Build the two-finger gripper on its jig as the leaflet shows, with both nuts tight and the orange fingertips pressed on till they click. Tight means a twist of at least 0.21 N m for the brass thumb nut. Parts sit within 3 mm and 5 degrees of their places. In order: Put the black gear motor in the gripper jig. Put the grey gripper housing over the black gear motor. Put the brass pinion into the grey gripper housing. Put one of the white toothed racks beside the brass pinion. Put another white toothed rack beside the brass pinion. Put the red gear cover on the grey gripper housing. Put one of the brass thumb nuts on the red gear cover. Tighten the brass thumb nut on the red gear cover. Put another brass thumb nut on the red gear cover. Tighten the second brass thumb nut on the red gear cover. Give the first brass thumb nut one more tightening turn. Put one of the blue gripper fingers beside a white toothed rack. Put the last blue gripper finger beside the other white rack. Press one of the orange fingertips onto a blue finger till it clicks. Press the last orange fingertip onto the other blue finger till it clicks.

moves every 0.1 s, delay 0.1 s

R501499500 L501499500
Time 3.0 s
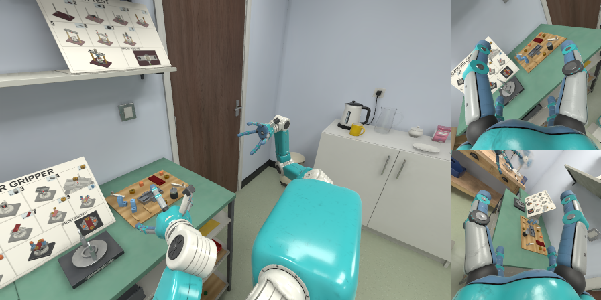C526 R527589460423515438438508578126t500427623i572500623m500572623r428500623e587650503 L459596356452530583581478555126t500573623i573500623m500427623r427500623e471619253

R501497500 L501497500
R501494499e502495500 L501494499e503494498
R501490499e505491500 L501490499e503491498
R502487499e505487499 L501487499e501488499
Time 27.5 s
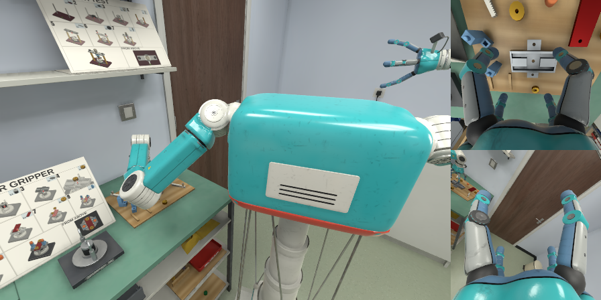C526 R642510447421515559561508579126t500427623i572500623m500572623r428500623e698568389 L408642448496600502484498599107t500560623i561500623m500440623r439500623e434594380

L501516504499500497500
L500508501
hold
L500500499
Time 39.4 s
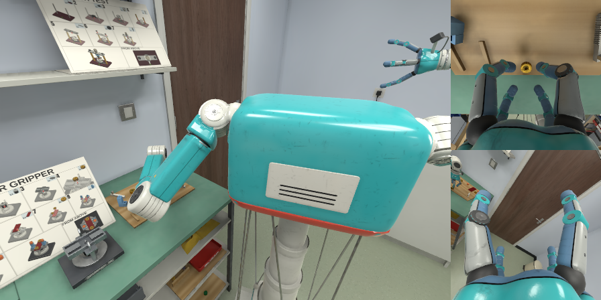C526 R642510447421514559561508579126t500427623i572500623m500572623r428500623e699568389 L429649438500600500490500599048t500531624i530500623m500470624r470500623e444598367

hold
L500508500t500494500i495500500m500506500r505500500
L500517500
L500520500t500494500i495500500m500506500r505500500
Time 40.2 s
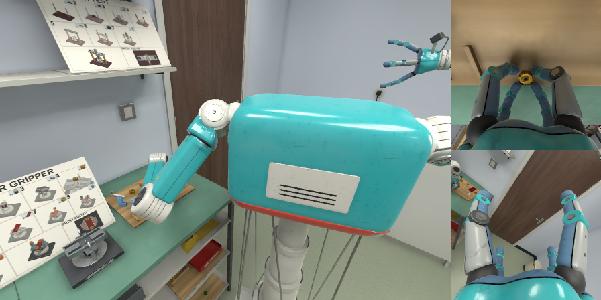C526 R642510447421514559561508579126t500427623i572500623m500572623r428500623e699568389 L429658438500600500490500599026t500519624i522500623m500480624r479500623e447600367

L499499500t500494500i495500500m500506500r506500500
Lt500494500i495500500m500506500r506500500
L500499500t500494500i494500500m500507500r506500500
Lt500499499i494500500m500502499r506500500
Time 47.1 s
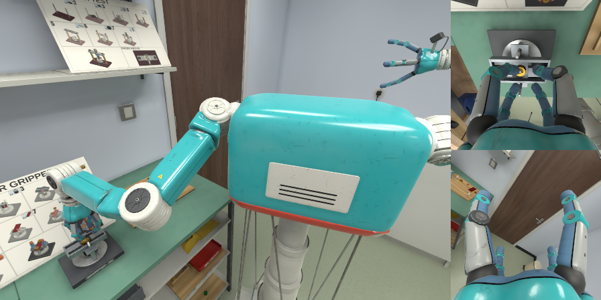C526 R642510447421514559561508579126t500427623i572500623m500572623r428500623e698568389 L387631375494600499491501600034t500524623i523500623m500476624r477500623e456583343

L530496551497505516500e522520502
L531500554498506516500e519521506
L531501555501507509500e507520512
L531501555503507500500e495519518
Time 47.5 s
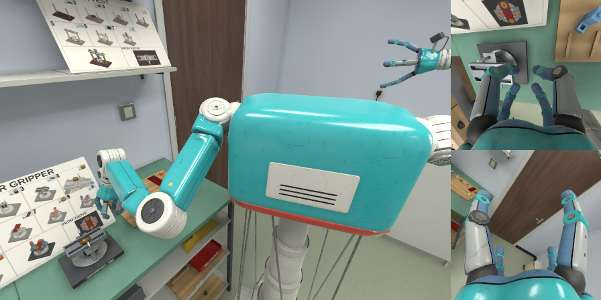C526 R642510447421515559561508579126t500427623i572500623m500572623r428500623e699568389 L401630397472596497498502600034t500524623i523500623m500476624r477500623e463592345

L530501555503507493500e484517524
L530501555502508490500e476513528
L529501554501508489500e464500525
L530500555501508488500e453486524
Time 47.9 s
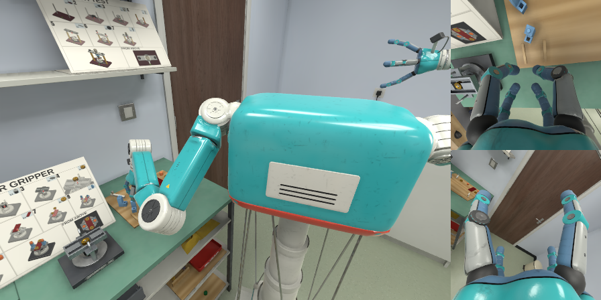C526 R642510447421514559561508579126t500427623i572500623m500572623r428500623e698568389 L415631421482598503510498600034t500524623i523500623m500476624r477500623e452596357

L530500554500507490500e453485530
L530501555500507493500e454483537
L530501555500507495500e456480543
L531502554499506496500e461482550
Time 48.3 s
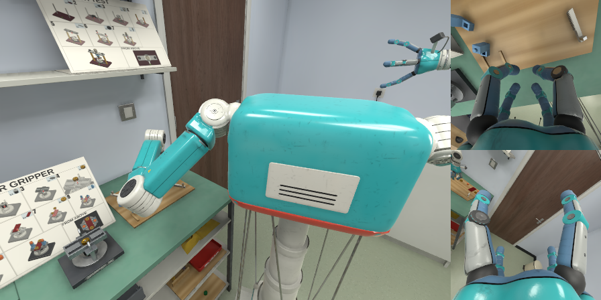C526 R642510447421514559561508579126t500427623i572500623m500572623r428500623e699568389 L430631444494600504521498598034t500524623i523500623m500476624r477500623e432588374

L528507549499505497500e474492552
L525513545500504498500e488505549
L519520533500504498500e500513536
L511525520499503498500
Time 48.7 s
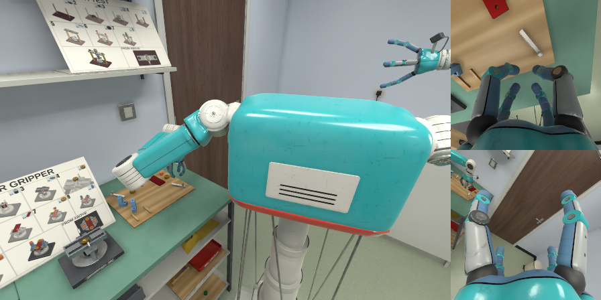C526 R642510447421515559561508579126t500427623i572500623m500572623r428500623e699568389 L443636465498600502528498596034t500524623i523500623m500476624r477500623e426589395

L505524509
L502518503500501499500
L501509500
hold
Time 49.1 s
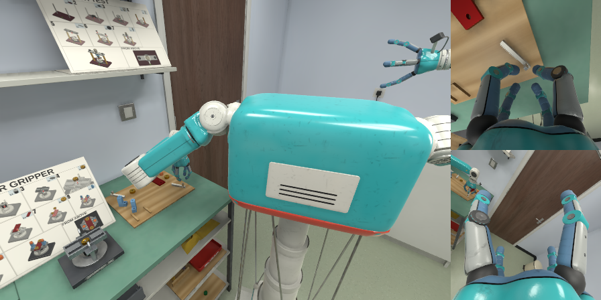C526 R642510447421515559561508579126t500427623i572500623m500572623r428500623e699568389 L445646469500600501530499595034t500524623i523500623m500476624r477500623e428592398

hold
hold
hold
L500508499t500495500i494500500m500506500r504500500
L499517499
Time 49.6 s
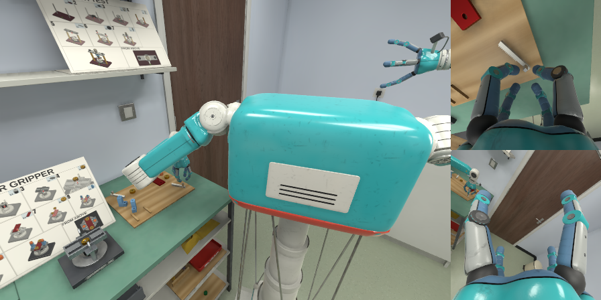C526 R642510447421514559561508579126t500427623i572500623m500572623r428500623e698568389 L445647469500600501530499595032t500523623i522500624m500477624r478500623e429593397

L499521500t500494500i494500500m500506500r505500501
L500519500t500494499i494500499m500506499r505500500
L500511499t500495500i494500500m500506500r505500500
L500502500t500495500i494500500m500506500r506500500
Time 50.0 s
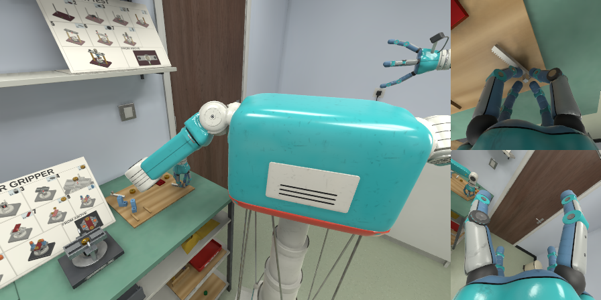C526 R642510447421514559561508579126t500427623i572500623m500572623r428500623e698568389 L445655469500600501530499595017t500515623i515500623m500485623r483500623e430595397

Lt500496500i495500500m500506500r506500500
Lt500495500i494500500m500506500r506500500
Lt500495500i494500499m500506499r506500499
Lt500495500i494500499m500506499r506500499
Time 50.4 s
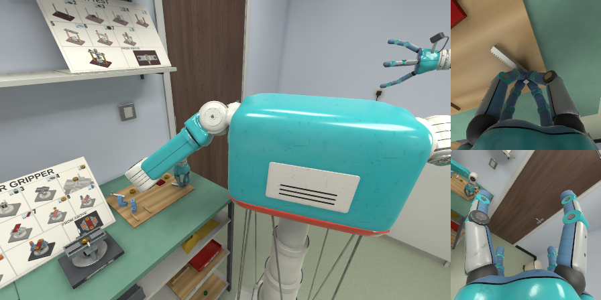C526 R642510447421514559561508579126t500427623i572500623m500572623r428500623e698568389 L445655469500600501530499595006t500510624i509500624m500490624r489500624e430595397

Lt500499499i497500498m500503498r503500498
Lt500495496i491500494m500510494r509500495
Lt500490494i485500491m500515491r514500492
Lt500488493i483500489m500517489r517500490
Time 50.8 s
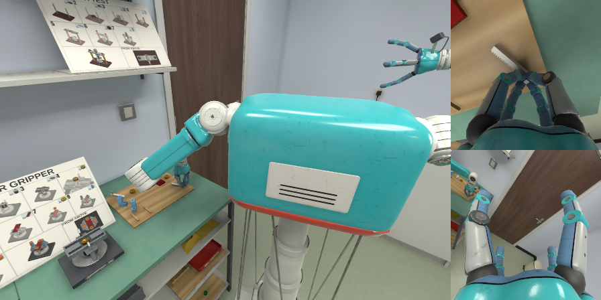C526 R642510447421514559561508579126t500427623i572500623m500572623r428500623e698568389 L445655469500600501530499595003t500509623i508500623m500492623r491500623e430595397

Li483500490
hold
L500497499
L500484499500498501500
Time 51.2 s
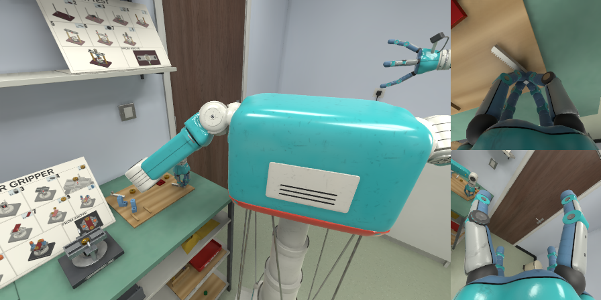C526 R642510447421514559561508579126t500427623i572500623m500572623r428500623e698568389 L445655469500600501530499595003t500508623i507500623m500492623r491500623e430595397

L499468498501496501500e495493497
L496456493502492502500e494490489
L491450484503489503500e493485482
L483456471503486502500e496483468
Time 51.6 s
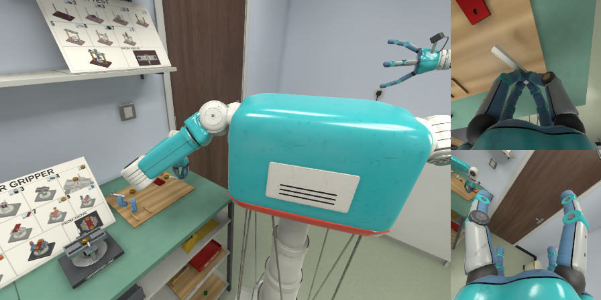C526 R642510447421514559561508579126t500427623i572500623m500572623r428500623e698568389 L443638465497600504519497598003t500508623i507500623m500492623r491500623e427590393

L475468459502484502500e503485456
L470481450501482502500
L469491447501481502500
L469496446501480504500
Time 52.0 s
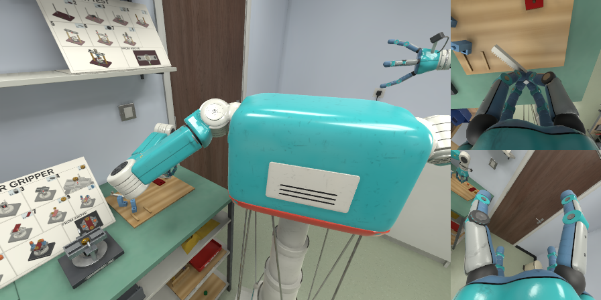C526 R642510447421514559561508579126t500427623i572500623m500572623r428500623e698568389 L430628445493600505493494600003t500508623i507500623m500492623r491500623e431584370

L469497446501479506500
L468496447502479507500e534497457
L468496447502479508500e541508465
L469497447501479508500e541514475
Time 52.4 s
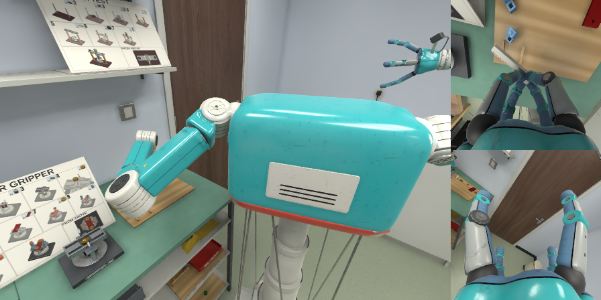C526 R642510447421514559561508579126t500427623i572500623m500572623r428500623e698568389 L415627422482598505462489592003t500508623i507500623m500492623r491500623e445582351

L468497447500480506500e536513482
L468497447500481501500e525511491
L468497447500482495500e512502494
L469498450502484490500e498492496
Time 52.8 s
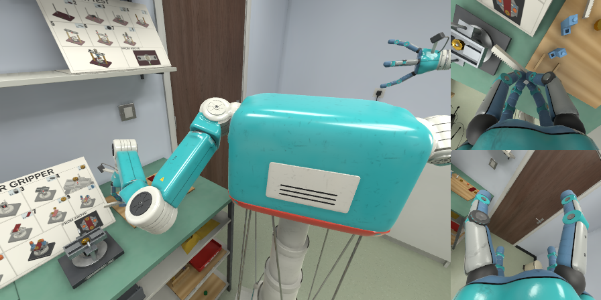C526 R642510447421514559561508579126t500427623i572500623m500572623r428500623e698568389 L399626399480598499437488577003t500508623i507500623m500492623r491500623e456586345

L470499453502487487500e488486498
L475503460502490488500e488489500
L481508469502493492500e491494502
L489512481501495495500
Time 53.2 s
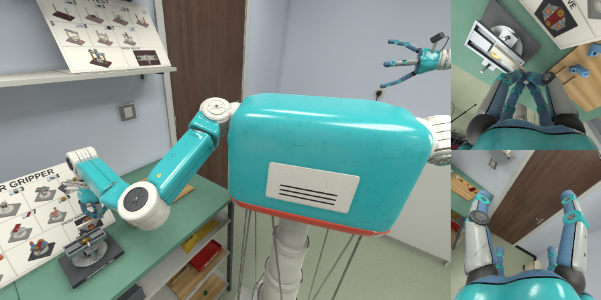C526 R642510447421514559561508579126t500427623i572500623m500572623r428500623e698568389 L388629382498600500424498565003t500508623i507500623m500492623r491500623e451582345

L495514492500497498500
L498510497
L499505499
hold
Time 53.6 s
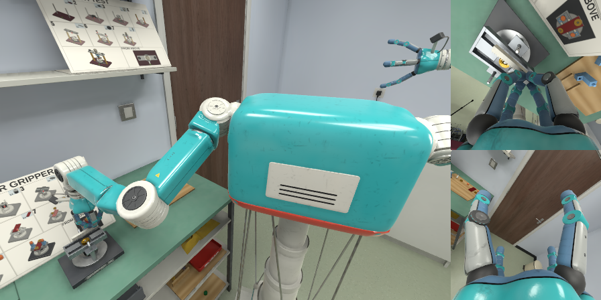C526 R642510447421514559561508579126t500427623i572500623m500572623r428500623e698568389 L386633379500600500422499563003t500508623i507500623m500492623r491500623e451583346

hold
Lm500516491
hold
hold
L501499500
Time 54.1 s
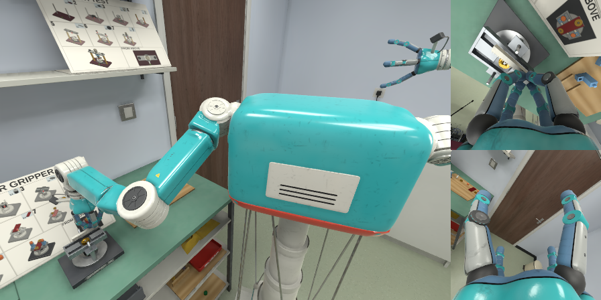C526 R642510447421514559561508579126t500427623i572500623m500572623r428500623e698568389 L386633379499600500422499563003t500508623i507500623m500492623r491500623e451583346

L502501500498500502500
L502502500496501503500
L502502500496501503500
L501502500497500502500
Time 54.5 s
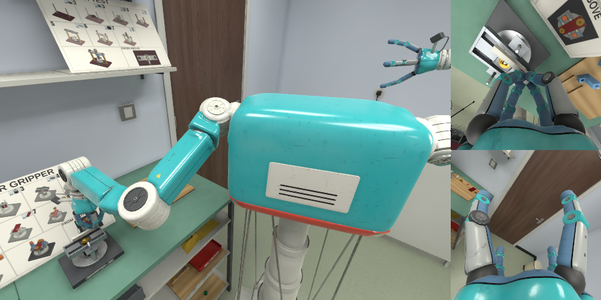C526 R642510447421514559561508579126t500427623i572500623m500572623r428500623e698568389 L387634379496600497423499564003t500508623i507500623m500492623r491500623e452583345

L501503500498500501500
L500503500
hold
hold
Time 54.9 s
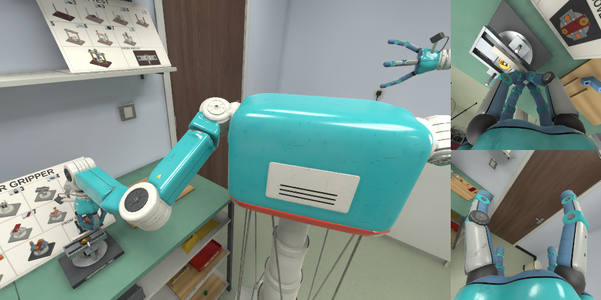C526 R642510447421514559561508579126t500427623i572500623m500572623r428500623e698568389 L387636379494600494423499564003t500508623i507500623m500492623r491500623e452583345

L499499501
L499500501
L499501501
L500502500501500499500
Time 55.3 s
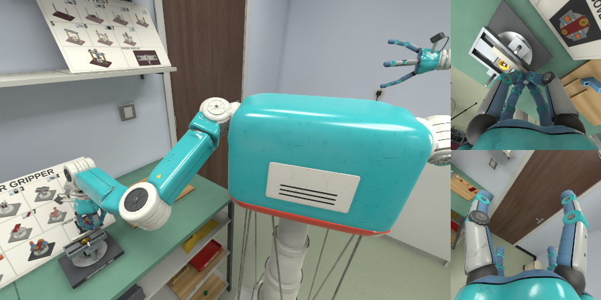C526 R642510447421514559561508579126t500427623i572500623m500572623r428500623e698568389 L387636380495600494423499564003t500508623i507500623m500492623r491500623e452584346

L500502499502500499500
L500502499502500499500
L500502499503500498500
L499502499503500498500
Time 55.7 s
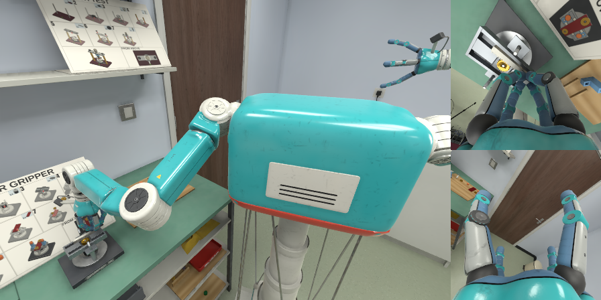C526 R642510447421514559561508579126t500427623i572500623m500572623r428500623e698568389 L387637379497600497423499564003t500508623i507500623m500492623r491500623e452584346

L499502499503499498500
L499501499502499498500
L500499499501500499500
hold
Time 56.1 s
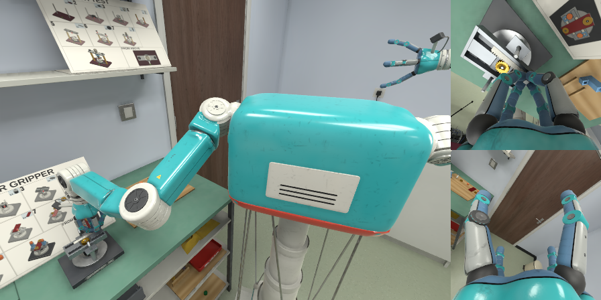C526 R642510447421514559561508579126t500427623i572500623m500572623r428500623e698568389 L386638379500600501422500563003t500508623i507500623m500492623r491500623e451584346

L500499500
hold
Lt500494497i492500496m500508496r509500496
Lt500501500i499500500m500501500r501500500
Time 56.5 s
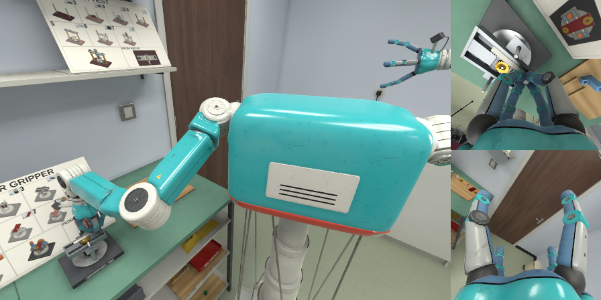C526 R642510447421514559561508579126t500427623i572500623m500572623r428500623e698568389 L387638379500600501423499563003t500508623i507500623m500492623r491500623e451584346

Lt500502500i501500500m500499500r499500500
Lt500503499i503500499m500497499r498500499
L500491501t500503499i504500499m500496499r497500499
L500477503499502502500t500507500i509500499m500491499r492500499e500494496
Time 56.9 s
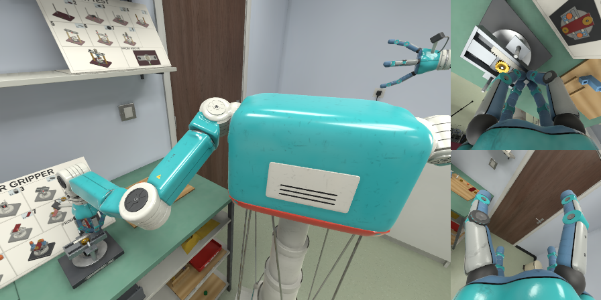C526 R642510447421514559561508579126t500427623i572500623m500572623r428500623e698568389 L387638379500600501423499563008t500511622i510500623m500490623r489500623e451584346

L501472514498507508500t500511501i513500500m500487500r488500500e503498497
L502478532496512515500e507512503
L503487543494516520500e508518507
L502496547494519522500t500502500e507516507
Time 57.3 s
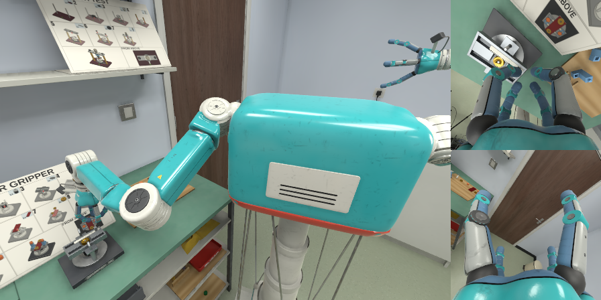C526 R642510447421514559561508579126t500427623i572500623m500572623r428500623e699568389 L387628389483599498433490573030t500522623i521500623m500478623r479500623e454587347

L502501550495523521500t500501500e503512508
L502503552495525517500e496509511
L499503553495526509500e483504516
L495503554494527500500e469498522
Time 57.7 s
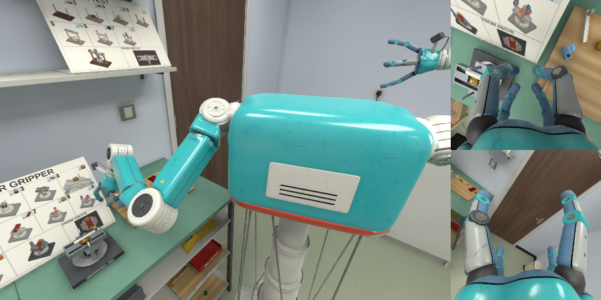C526 R643510447421514559561508579126t500427623i572500623m500572623r428500623e698568389 L388628411456590503467481592033t500523623i523500623m500476623r477500623e451591352

L489504552493526492500
L481503547493524485500
L475502540493522481500
L471501532493518480500
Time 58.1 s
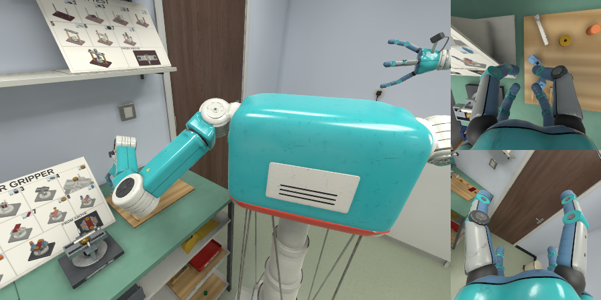C526 R642510447421514559561508579126t500427623i572500623m500572623r428500623e699568389 L383630434471595507503493600033t500523623i523500623m500476623r477500623e432584369

L468502527494515481500
L468505523496511486500
L468509520497507491500
L472514516498505495500
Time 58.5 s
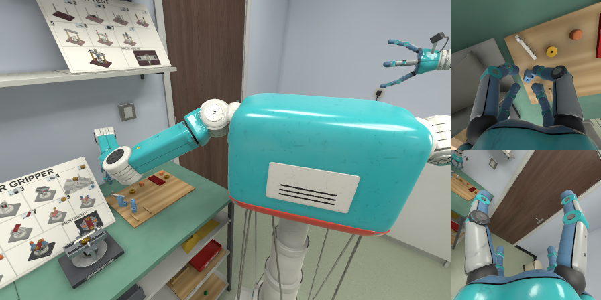C526 R642510447421514559561508579126t500427623i572500623m500572623r428500623e698568389 L371633446496600502523499597033t500523623i523500623m500476623r477500623e420577394

L478521511
L485526506500500500500
L492523503
L497516501
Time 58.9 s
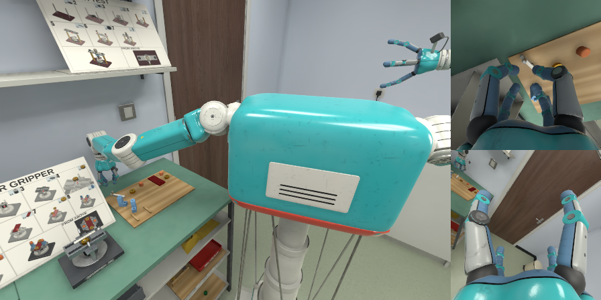C526 R642510447421514559561508579126t500427623i572500623m500572623r428500623e699568389 L362643451500600501526499597033t500523623i523500623m500476623r477500623e420577409

hold
L500501499
hold
hold
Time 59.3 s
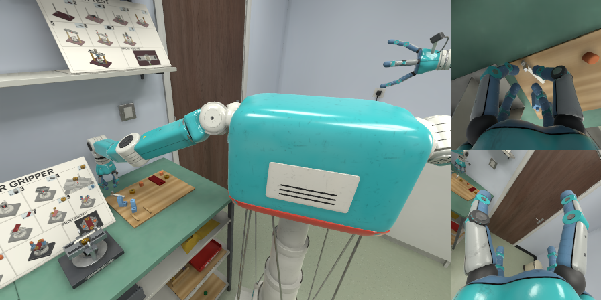C526 R642510447421514559561508579126t500427623i572500623m500572623r428500623e699568389 L362646451500600501526500597033t500523623i523500623m500476623r477500623e420578410

hold
L500509499t500495500i496500500m500505500r504500500
L500518499
L500521499t500495500i496500500m500505500r505500500
L500519500t500495500i495500500m500505500r505500500
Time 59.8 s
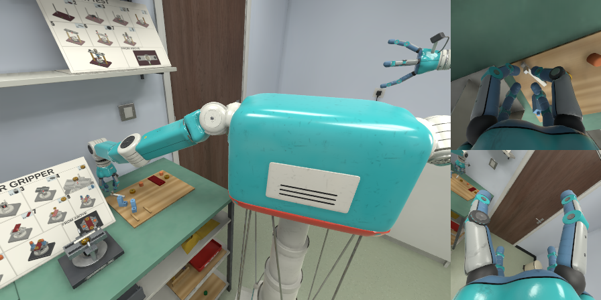C526 R642510447421514559561508579126t500427623i572500623m500572623r428500623e699568389 L362651451500600501526500597025t500519623i520500623m500480623r480500623e422580414

L500511500t500495500m500505500r505500500
L500503500t500495500i495500500m500505500r505500500
Lt500495500i495500500m500505500r505500500
Lt500495500i495500500m500505500r505500500
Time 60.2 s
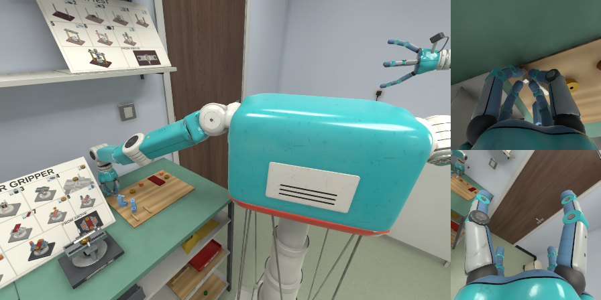C526 R642510447421514559561508579126t500427623i572500623m500572623r428500623e699568389 L362656451499600500526500597014t500513623i516500623m500485623r485500623e422581417

Lt500495500i495500500m500505500r505500500
Lt500495500i495500500m500506500r505500500
Lt500495500i495500500m500506500r505500500
Lt500500499i495500500m500501499r506500500
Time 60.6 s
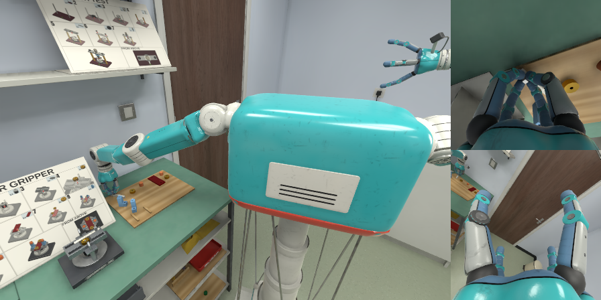C526 R642510447421514559561508579126t500427623i572500623m500572623r428500623e699568389 L362655451499600500526500597005t500508624i510500624m500490624r490500624e422581416

Lt500496498i497500498m500506497r504500498
Lt500492495i491500494m500512493r510500494
Lt500487493i485500490m500518490r515500490
Lt500487493i483500490m500519489r517500489
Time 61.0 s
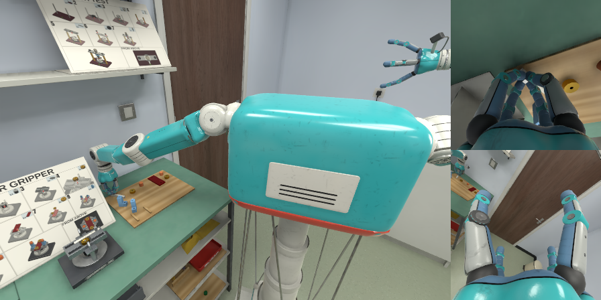C526 R642510447421515559561508579126t500427623i572500623m500572623r428500623e699568389 L362655451499600500526500597003t500507623i509500623m500491624r492500623e422581416

L500496500t500487493
L500484499
L501469498
L506457494e496492464
